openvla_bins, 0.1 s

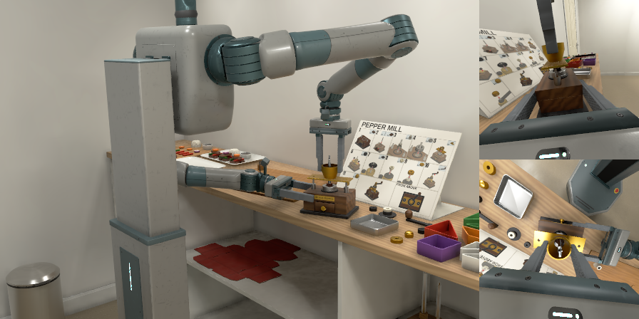R 303 28 1893, 3 98 22, -88 -8 46, 57. L 262 118 1935, 88 16 -45, -48 21 -85, 100. Base. Camera 607, -3 -97 -22

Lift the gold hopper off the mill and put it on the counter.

128 121 126 128 128 128 84 128 128 128 128 128 128 179 128 128 128
